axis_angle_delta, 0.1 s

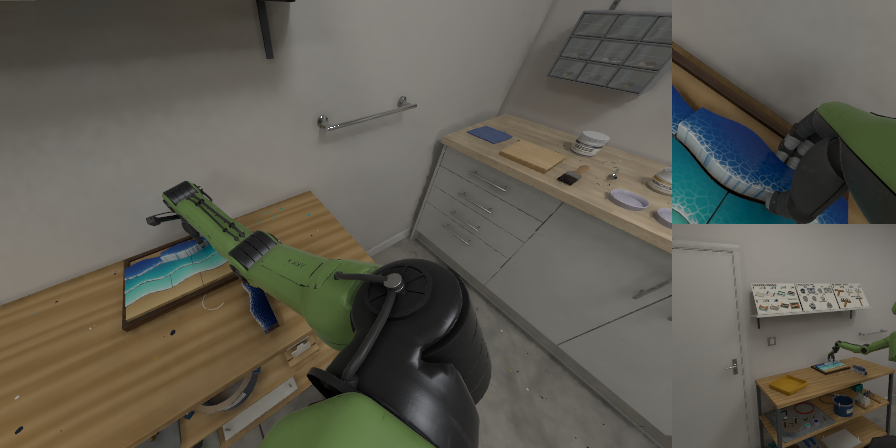R 728 -225 892, -14 14 -98, 93 -33 -18, 29, tips 14 24 124, 24 69 126, 7 67 125, -10 43 56. Base. Head -57 46. Camera 94 -69 1459, 38 -59 -72, -84 -54 0

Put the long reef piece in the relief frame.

position: 0.1 0.2 0.0; gripper: 1.5; thumb: 0.6 3.7 -1.5; index: -0.2 -2.1 -0.7; middle: -0.1 -1.8 -0.8; ring: 0.0 0.0 0.0
base: 0.0 0.0 0.0
